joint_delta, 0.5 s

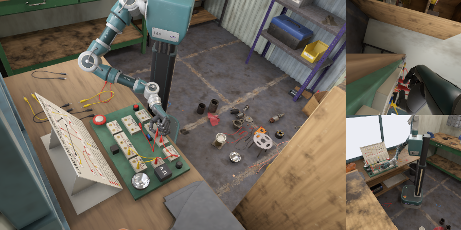R joints 45 26 -96 107 -33 -56 17, 494 96 841, 91 -12 -40, 15 99 4, 9, tips 18 30 107, 18 64 108, 7 44 74, -10 40 66, -21 40 59. Torso joints 723. Base. Camera 1211 182 1791, -67 -3 -74, -19 97 14

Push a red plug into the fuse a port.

R504500502501506501497498t500502500i500497500m500500500r500500500l500500500 B500500500
